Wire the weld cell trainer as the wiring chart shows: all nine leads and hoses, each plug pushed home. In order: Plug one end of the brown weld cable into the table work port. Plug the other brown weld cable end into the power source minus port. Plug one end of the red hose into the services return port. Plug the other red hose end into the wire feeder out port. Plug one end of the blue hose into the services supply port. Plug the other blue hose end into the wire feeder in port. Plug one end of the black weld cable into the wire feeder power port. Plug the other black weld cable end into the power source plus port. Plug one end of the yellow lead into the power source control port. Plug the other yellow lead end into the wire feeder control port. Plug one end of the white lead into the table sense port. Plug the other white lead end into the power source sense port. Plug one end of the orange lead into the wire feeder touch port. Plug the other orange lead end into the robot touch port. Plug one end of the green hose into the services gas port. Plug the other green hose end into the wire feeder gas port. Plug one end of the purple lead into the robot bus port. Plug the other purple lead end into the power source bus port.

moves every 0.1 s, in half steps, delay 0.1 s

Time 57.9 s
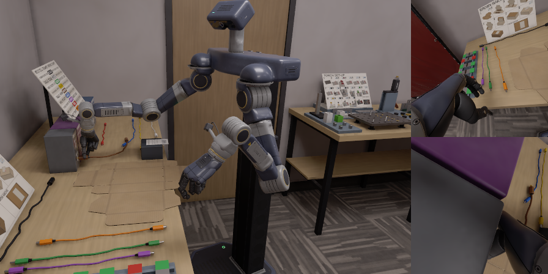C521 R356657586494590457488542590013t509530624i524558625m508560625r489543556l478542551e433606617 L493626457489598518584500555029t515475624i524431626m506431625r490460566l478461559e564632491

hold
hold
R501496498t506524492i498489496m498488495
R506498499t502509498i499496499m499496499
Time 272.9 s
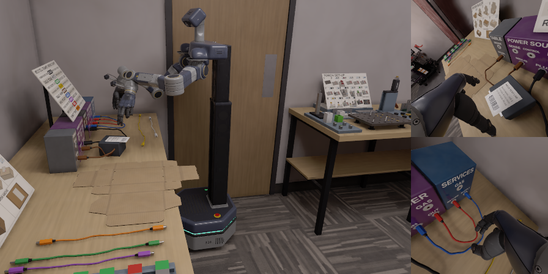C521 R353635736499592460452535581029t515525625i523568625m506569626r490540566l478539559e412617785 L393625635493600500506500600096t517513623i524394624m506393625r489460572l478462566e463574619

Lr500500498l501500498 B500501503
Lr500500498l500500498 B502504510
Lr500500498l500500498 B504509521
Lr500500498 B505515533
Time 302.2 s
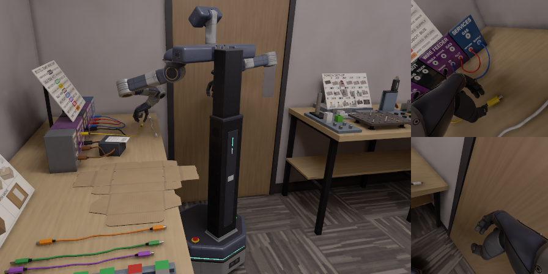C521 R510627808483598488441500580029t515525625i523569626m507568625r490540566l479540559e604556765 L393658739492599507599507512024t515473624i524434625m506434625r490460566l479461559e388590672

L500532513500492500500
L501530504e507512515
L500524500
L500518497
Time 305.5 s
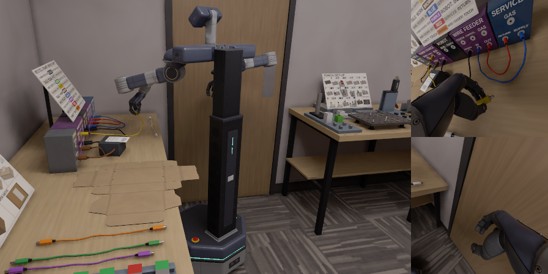C521 R510627808483598488441500580029t515525625i523569626m507568625r490540566l479540559e604556765 L385641733504599513569488571010t515468625i524444625m506442625r490457556l478458551e387585671

L442460445519422486500e486422444
L432476437522422489500e495456430
L427492431522424492500e504498422
L427506431522430494500e509518428
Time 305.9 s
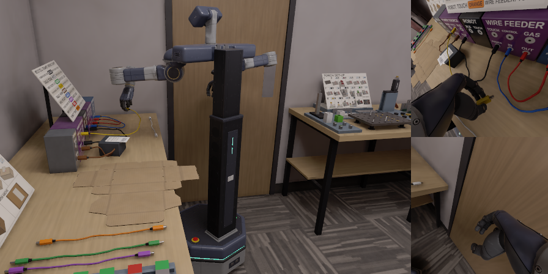C521 R510627808483598488441500580029t515525625i523569626m507568625r490540566l479540559e604556764 L372633722500595530516470594010t515468625i524444625m506442625r490457556l478458551e384571659

L433516441517440498500e511520443
L445520455513454500500
L464520473508472501500
L480516486504486502500
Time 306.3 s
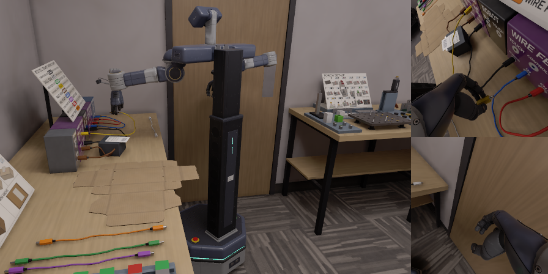C521 R510627808483598488441500580029t515525625i523569626m507568625r490540566l479540559e604556764 L357637711488591539477459588010t515468625i524444625m506442625r490457556l478458551e386575646

L491510492501494502500
L496506495501496502500
hold
hold
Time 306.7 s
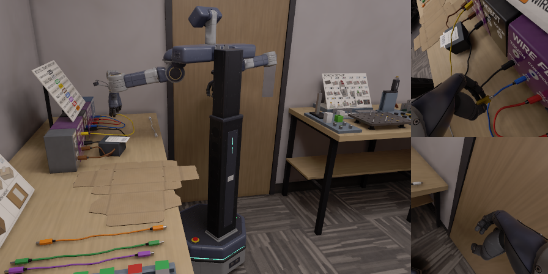C521 R510627808483598488441500580029t515525625i523569626m507568625r490540566l479540559e604556765 L355639709485590540473457586010t515468625i524444625m506442625r490457556l478458551e387577644

L502498499
hold
Lt501479492
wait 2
L488498495
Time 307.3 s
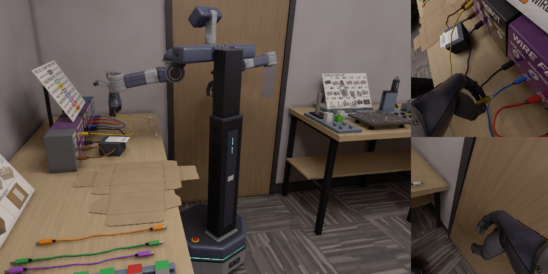C521 R510627808483598488441500580029t515525625i523569626m507568625r490540566l479540559e604556765 L355639709485590540473457586010t514468624i524444625m506442625r490457556l478458551e387577644

L471498491498500501500
L455500488500498503500
L447500485
L444500485500498503500
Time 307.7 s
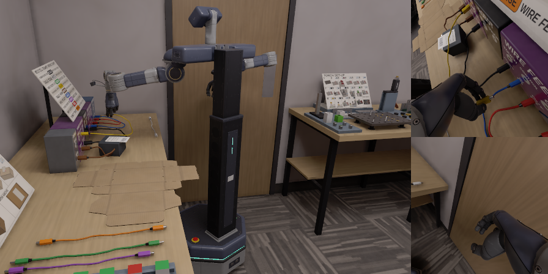C521 R510627808483598488441500580029t515525625i523569626m507568625r490540566l479540559e604556765 L349639708484590540473457586010t514468624i524444625m506442625r490457556l478458551e386577645

L444498485
L454498487500498503500
L467500492
L482500494
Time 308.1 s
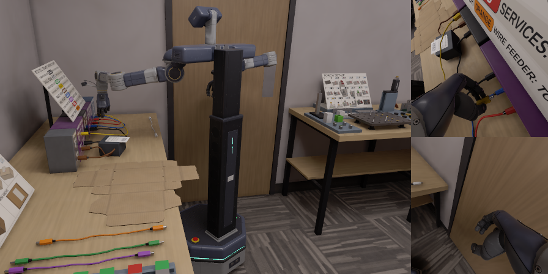C521 R510627808483598488441500580029t515525625i523569626m507568625r490540566l479540559e604556764 L337640705482590539472457586010t514468624i524444625m506442625r490457556l478458551e386576649

hold
hold
hold
hold
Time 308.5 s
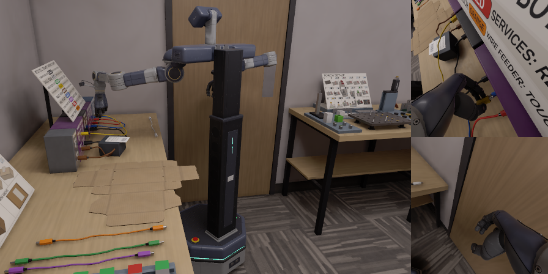C521 R510627808483598488441500580029t515525625i523569626m507568625r490540566l479540559e604556764 L334640704482590539472457586010t514468624i524444625m506442625r490457556l478458551e385576650

L490498495500498503500
L478498493498498504500
L479498494498498504500
L489500496
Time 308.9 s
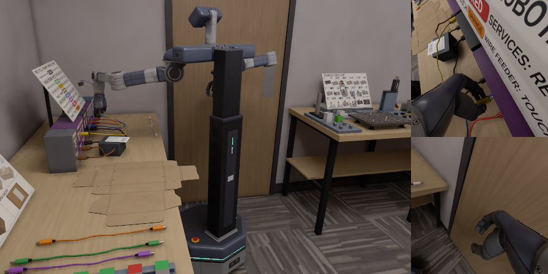C521 R510627808483598488441500580029t515525625i523569626m507568625r490540566l479540559e604556764 L332640704480590538472457586010t514468624i524444625m506442625r490457556l478458551e385576651

L493498495
L495498497
Lt503480493
hold
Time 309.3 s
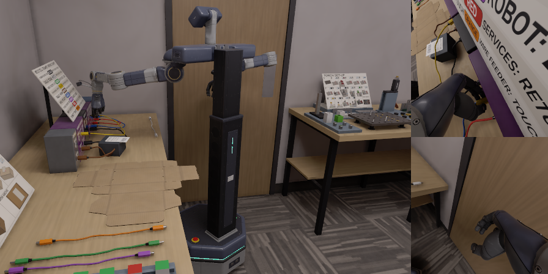C521 R510627808483598488441500580029t515525625i523569626m507568625r490540566l479540559e604556764 L330640703479590538472457586010t514468624i524444625m506442625r490457556l478458551e385576652

hold
L496498498
L493498498t504472489i497515494m499513494
L490494498t504469487i496516493m499514493
